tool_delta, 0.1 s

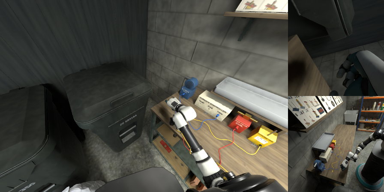R 220 574 504, 25 80 55, -65 -29 71, 14, tips 17 26 106, 17 68 108, 6 43 74, -10 40 66, -22 39 60. Base. Camera 676, 1 68 73, 100 -1 0

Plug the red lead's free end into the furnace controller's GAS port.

R502486493503506519501t500500500i500500500m500500500r500500499l500501499 B500500500
